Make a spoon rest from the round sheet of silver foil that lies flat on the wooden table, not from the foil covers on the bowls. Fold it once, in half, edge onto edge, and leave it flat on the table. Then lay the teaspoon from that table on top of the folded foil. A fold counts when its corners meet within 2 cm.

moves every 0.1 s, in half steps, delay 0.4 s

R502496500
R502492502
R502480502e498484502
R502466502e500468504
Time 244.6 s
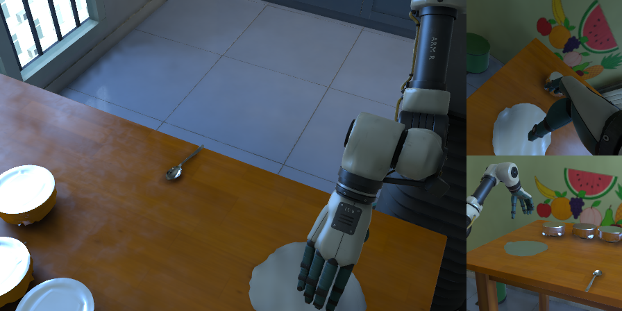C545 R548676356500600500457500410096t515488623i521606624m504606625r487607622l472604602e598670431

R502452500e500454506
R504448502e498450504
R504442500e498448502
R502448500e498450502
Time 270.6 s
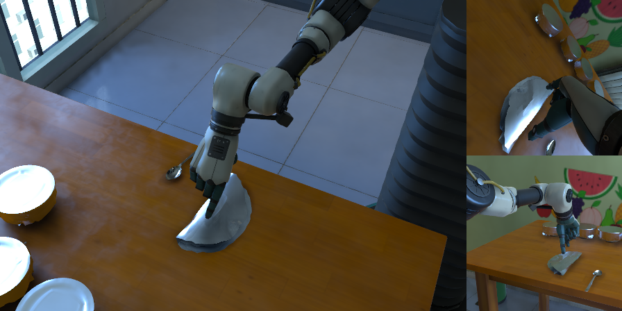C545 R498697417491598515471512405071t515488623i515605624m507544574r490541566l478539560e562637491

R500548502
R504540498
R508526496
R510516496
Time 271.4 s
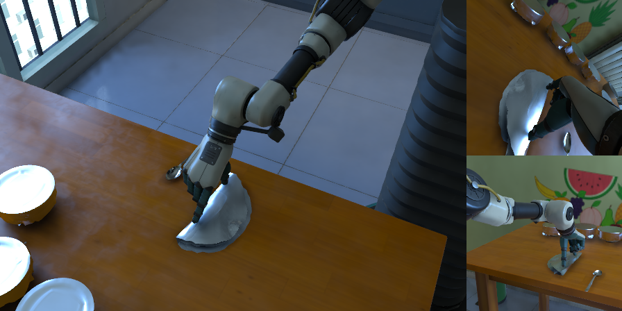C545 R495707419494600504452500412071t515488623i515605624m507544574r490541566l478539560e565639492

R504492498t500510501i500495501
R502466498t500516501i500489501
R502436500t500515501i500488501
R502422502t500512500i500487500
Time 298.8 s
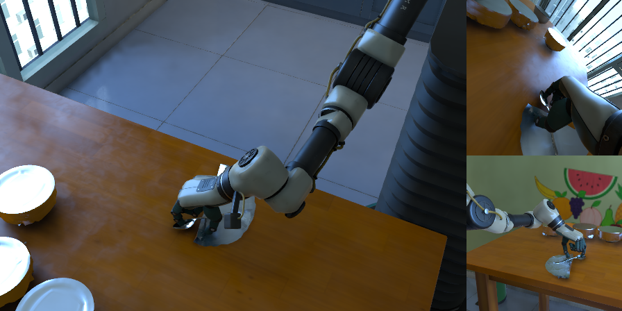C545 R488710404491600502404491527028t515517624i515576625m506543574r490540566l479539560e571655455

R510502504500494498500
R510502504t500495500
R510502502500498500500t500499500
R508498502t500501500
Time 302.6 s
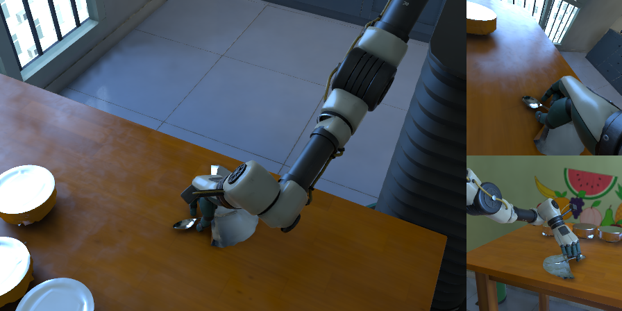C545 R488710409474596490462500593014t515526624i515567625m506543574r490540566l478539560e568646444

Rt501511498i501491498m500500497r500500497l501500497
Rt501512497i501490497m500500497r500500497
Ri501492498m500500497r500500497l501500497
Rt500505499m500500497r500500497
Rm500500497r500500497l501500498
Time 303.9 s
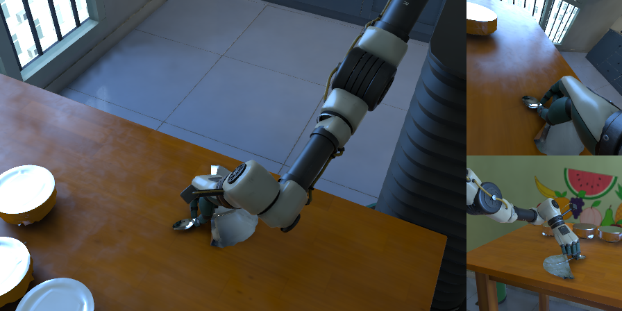C545 R488709408475596490462500593000t516537623i516558624m506544566r490540559l479539554e568646444

Rt499503501i500497501
Ri500495500
Rt499504500i500495500
Rt500503499
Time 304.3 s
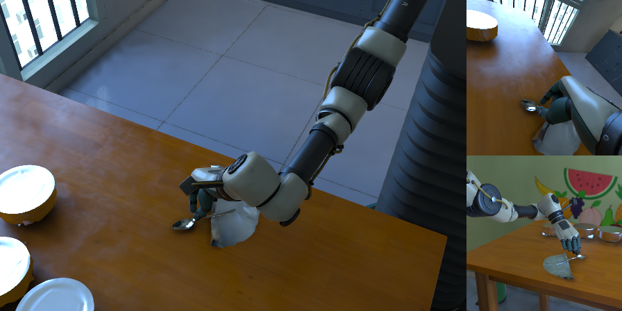C545 R488704408474596490462500593000t515538624i516558625m506543572r490540564l479539558e568647445

Rt501506498i501495498r500500499
Rt501502499i501498499
Rt500493500i499507500r500501500
Rt500485500i499513500r500500501
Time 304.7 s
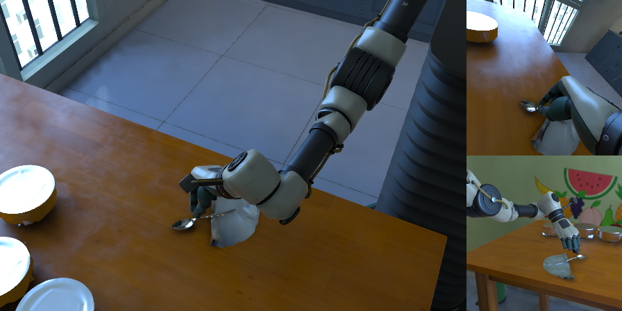C545 R488703409475596490462500593000t515540625i516554626m506543574r490540566l479539560e568648445

Rt500485500i498513500
hold
hold
hold
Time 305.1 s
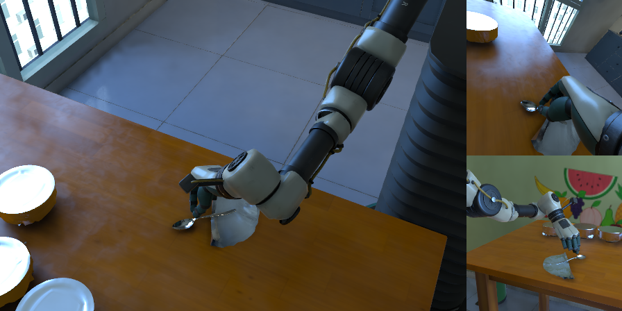C545 R488703409474596490462500593000t515539624i516556626m506543574r490540566l479539560e568648445

Ri500501500
hold
hold
R502510502500498498500
R502528504500496498500
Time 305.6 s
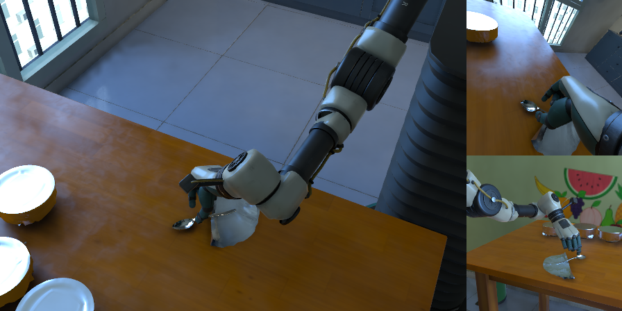C545 R488703409474596490462500593014t515526624i515567626m506543574r490540566l479539560e568648445

R502532504500496498500
R504524502
R504510500500500500500
hold
R502496500
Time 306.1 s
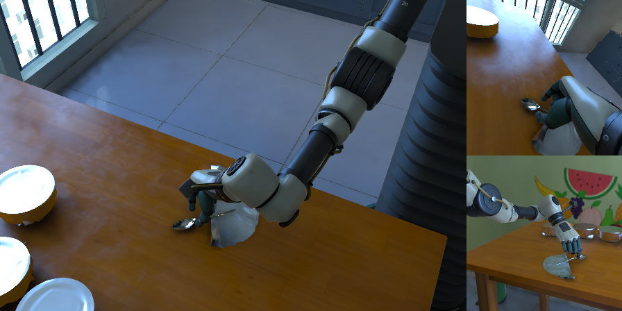C545 R488707409476596490461500592014t515526624i515568626m506543574r490540566l479539560e568647445

hold
Rt500503500i500496500
Rt500505500i500494500
hold
Rt500504500i501494500
Rt500503500i501494500
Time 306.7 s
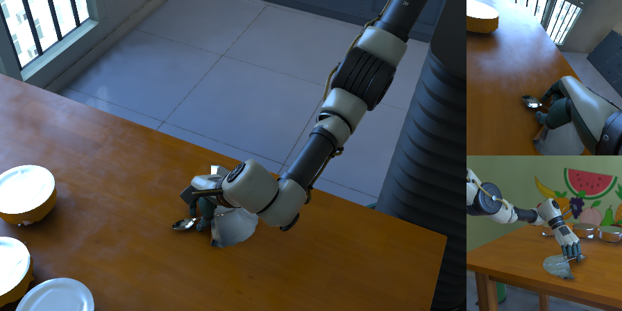C545 R488710409476597489460500592014t515526624i515568626m506543574r490540566l479539560e568647444

Rt500503500i501494500
Rt500503500i501494500
Rt500504500i501494500
Rt500504500i501494499
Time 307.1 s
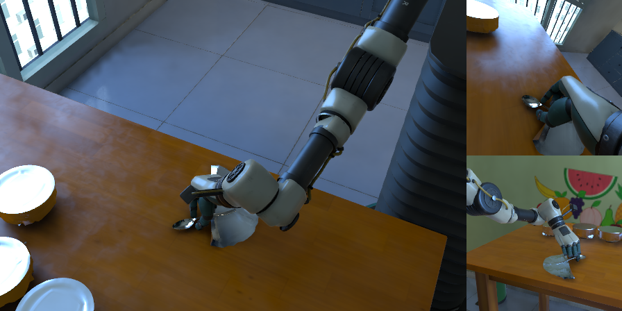C545 R488710409476597489460500592007t515531624i515562626m506543574r490540566l479539560e568647444

Rt500504500i500496499
Rt500502500
Rt500504499i500496499r500500499
Ri501494498m500500497r500500497l500500498
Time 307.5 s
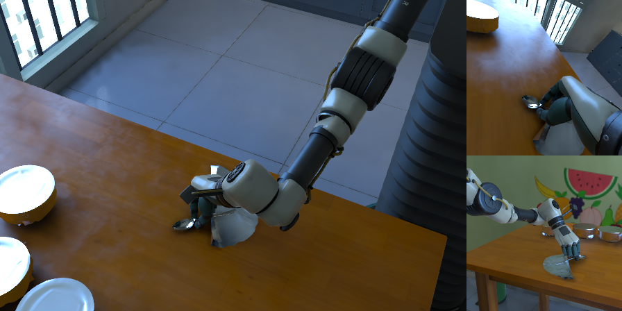C545 R488710409476597489460500592000t515534624i517555626m506543574r490540566l479539560e568647444

Rt500504498
Rt501505498i501494498m500500497r500500497l501500497
Rt501506498m500500497r500500497
Rt501504499i501496499m500500497l501501497
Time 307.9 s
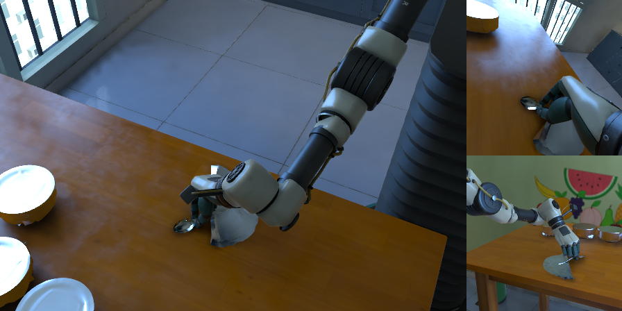C545 R488710409476597489460500592000t515536625i517552626m506543574r490540566l479539560e568647444

Rt501504499m500500497r500501497
R502490502498500504500i501495498m500500497
R504482502498500508500t500506499i500494498m500501498l500501498
R504478502496500510500m500501498r499501498
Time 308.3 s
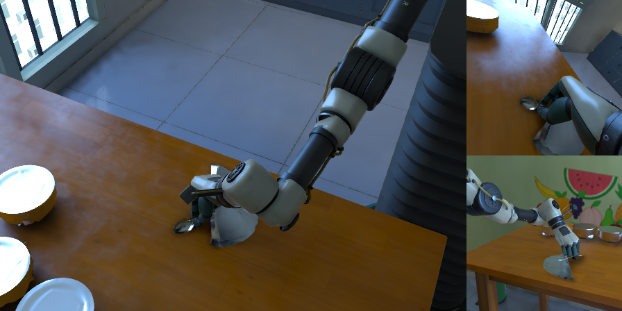C545 R488710409476597490460500592000t515538623i517549625m506543570r490540563l479539557e568647444

R504476500496500510500t501507498i501494498
R504478502496500510500t501506499i501494498
R504478502496500510500t501507498m500500499r500501499l500500499
R504486502496500508500
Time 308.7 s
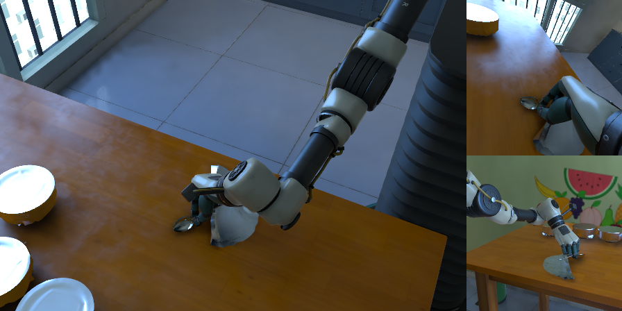C545 R488709409474596489460500592000t515537624i517548624m506544567r490541560l479540554e568648446

Rt501508498i501493498m500500499r500501499l500501499
Rm500500499r500501499
Rl500501499
Rt502509497i501493497m500501499r500501499
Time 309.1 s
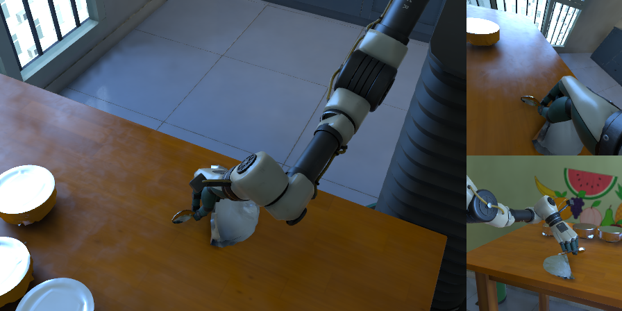C545 R488705409467593486460500592000t515539624i517546624m506544565r490541558l479541553e571652449

R504494502500496498500t503510497i501493497m500501499
R508494504498492498500r500500499
R512496508496484496500t504511497m500500499
R514496510494478496500t504508498i501497499
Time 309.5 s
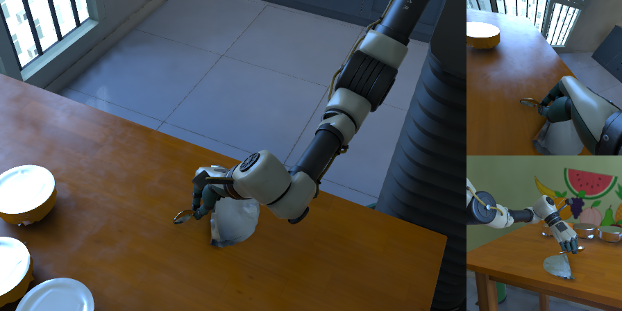C545 R488704409465593485460500592000t513539624i518545624m506544564r490543557l478542552e571652450

R516496512492474494500m500499501r500500501l501499501
R520496512490470492500t504508498m500499503r500499502l501499502
R522498512490468490500
R520498512492466492500r500499502
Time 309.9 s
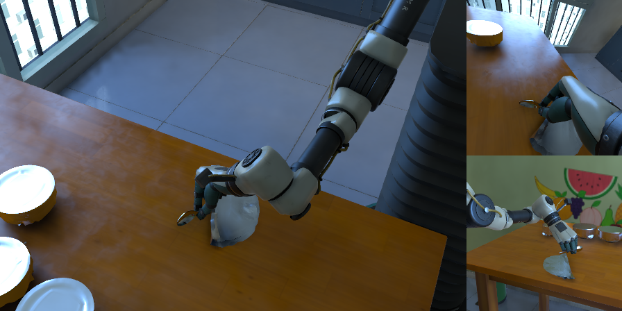C545 R489704409468593482455502589000t512537625i518545623m506545563r490543556l478542551e572655454

R520496510492466492500m500500501
R520496510490466492500m500500501l500500501
R520496510490468492500
R520498512490468492500
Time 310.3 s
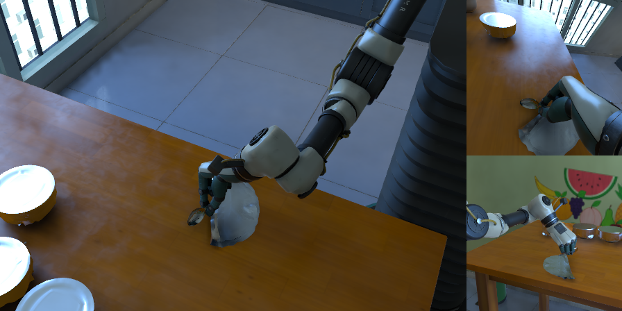C545 R493704411479593470438511577000t512538625i518546624m506544565r490542558l479541553e574660466

R522498510490468490500
R520498510492466490500t504509498i500494498
R520498508492468492500r500500499l500500499
R520500508490470492500t504510497i501493497m500500499r500501499
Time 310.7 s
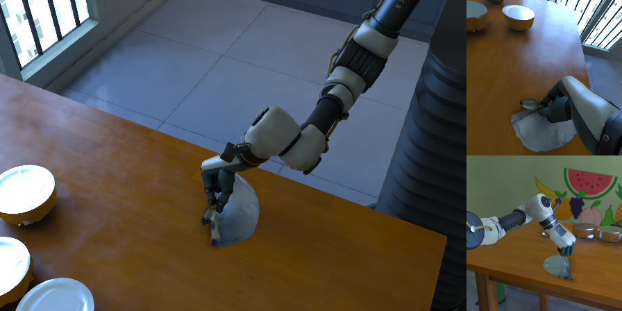C545 R498704413492592460422519559000t512538625i518546624m506544566r490541559l478541554e574663479

R518502508492472492500t504507498i501495498
R516506506492474494500t504508498i501494498
R514510504494478494500t504508497i501493497
R510510504494482496500
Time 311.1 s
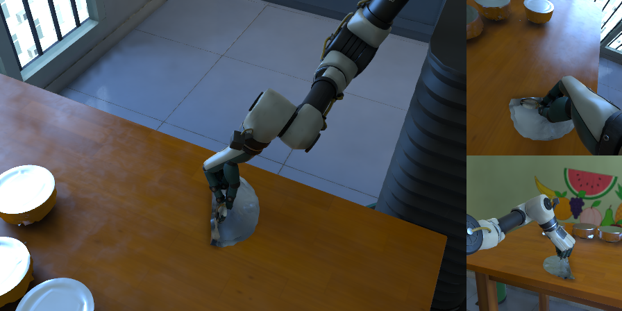C545 R502705415508589455411527538000t512538625i517546624m506544567r490541559l478541554e571662491

R508510502496488496500t504509497m500500499r500500499
R506512502498492498500t504508498i500497499
R504510502m500500501r499500500
R502508500
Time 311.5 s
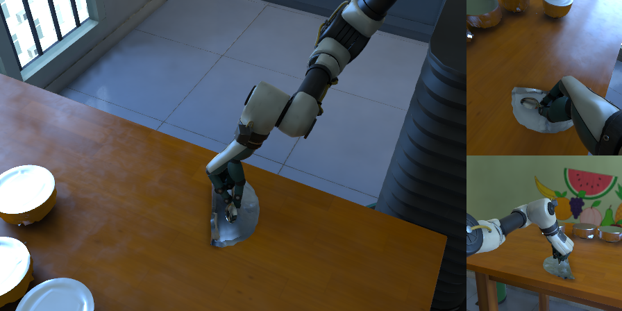C545 R506707416522586453408534519000t512538625i518546624m506544566r490542558l478541553e568659500

Rr500500501l501500501
hold
R500498500
hold
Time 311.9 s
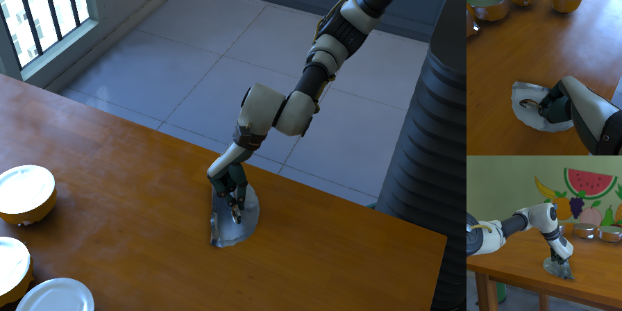C545 R507709416526584453407535512000t512537624i518545624m506544565r490542558l478541553e568658502

hold
R502496500t504505499i500501500m500500502r500499501l501500501
R502494500t503497500i498511502m500499505r500500502l500500502
Rt503490500i497519502m500500506r500497504l501497503
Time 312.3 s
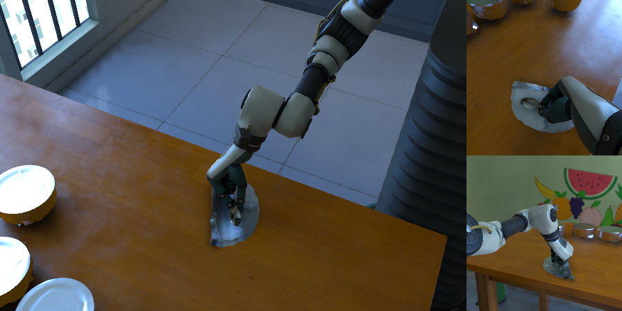C545 R507710416526584453407535512000t512537624i518546624m506544566r490542559l479541554e568659501

Rt503490500i497521502m500500506r500498504l501498503
Ri498517501r500499505l500498503
Ri499512499
Ri499510500r500500502
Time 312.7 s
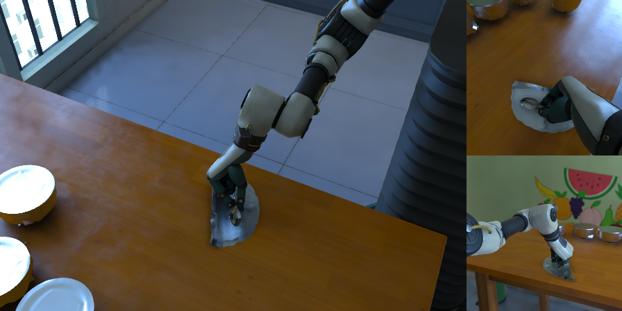C545 R507710416526584453407535512000t513536625i517548625m506543570r490542560l479541555e568659501

R502502500i499510500l500501501
Ri499509501
Ri499509501
R502500500i499509501
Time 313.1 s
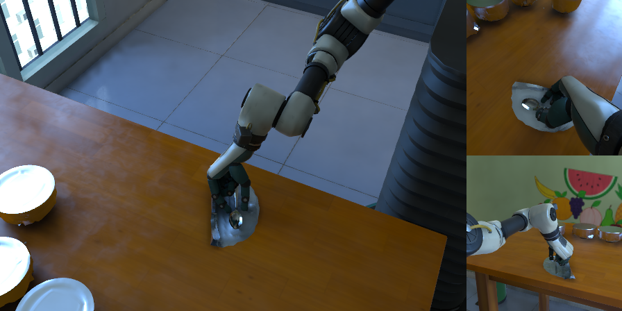C545 R507709416526584453407535512011t515527625i516563625m506544574r490540566l479538558e568658501

hold
R500498500i498509502
hold
R502496500
Rt500499500
R502498500i499507501
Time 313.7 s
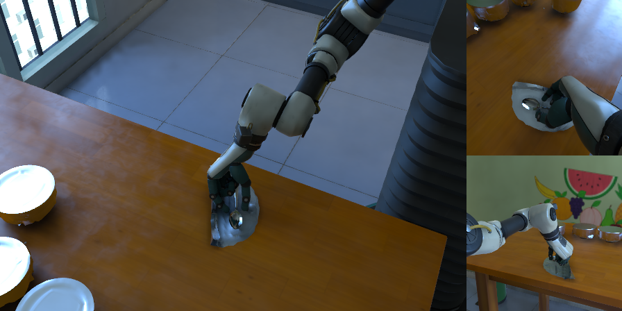C545 R507709416526584453407535512014t515526625i516567624m506544574r490540566l479539559e568658501

R502496500t500498500i499507501
R502476500
R500452500t500496500i499508500
R498432504506496504500t500489500i500508499
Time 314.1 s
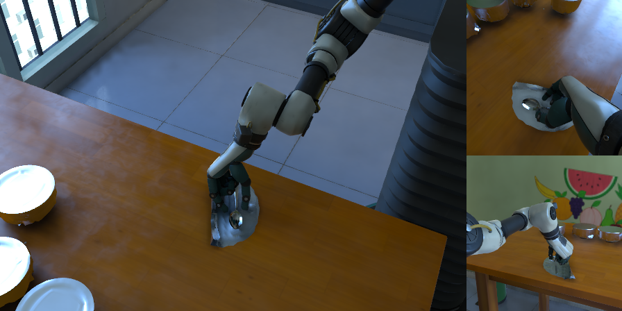C545 R507709416526584453407535512015t515526625i515570625m506544574r490540566l479539559e567658502

R496422508516490510500i501503499
R492416512522486516500
R490412512526484520500i501498500
R490414514528484520500
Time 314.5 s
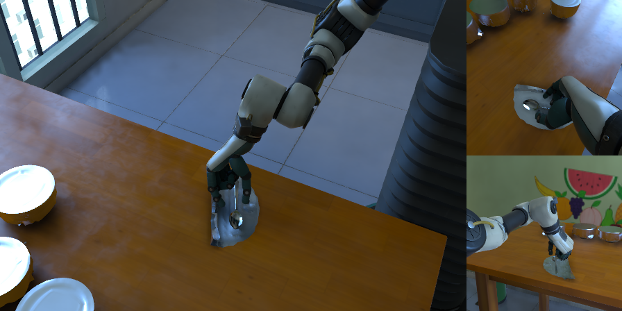C545 R507702417526585453407535512022t515524625i514578626m506544574r490540566l479539559e565657503

R490416514528484520500
R494442510520488512500
R500474504
hold
